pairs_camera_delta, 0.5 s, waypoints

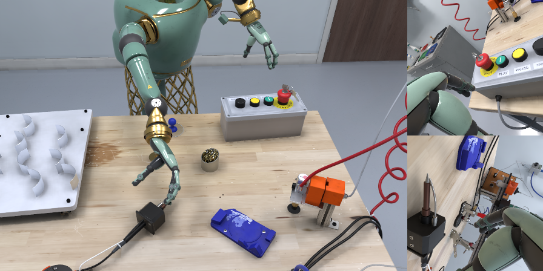R -115 124 792, -48 85 -22, 84 37 -41, 81, tips 13 -8 104, 18 86 105, 4 87 105. L 170 -234 1102, -1 75 66, -75 -44 50, 81, tips 13 10 103, 18 -89 104, 3 -89 105. Camera 1575, 1 -75 -66

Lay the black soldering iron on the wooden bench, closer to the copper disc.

R: position x=-8 y=+61 z=+32 rotation rx=-0.2 ry=+1.0 rz=+0.8 thumb thumb_x=+0 thumb_y=+0 thumb_z=+0 index index_x=+0 index_y=+0 index_z=+0 middle middle_x=+0 middle_y=+0 middle_z=+0 | L: position x=+0 y=+0 z=+0 rotation rx=+0.1 ry=+0.0 rz=+0.0
